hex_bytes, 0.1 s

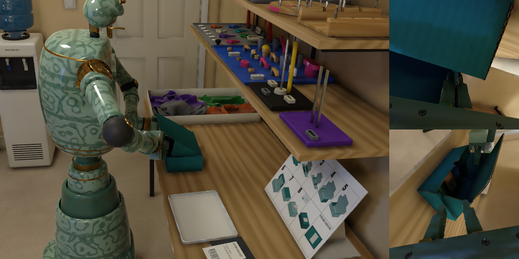R -88 800 1479, 30 51 81, 2 -85 53, 29. L -64 845 1752, 95 22 21, -24 11 97, 2. Base. Camera 1689, 2 43 90, 100 -4 0

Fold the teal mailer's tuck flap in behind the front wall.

81480D7E77AD8A587EBD3800800800800800800FF5800800800
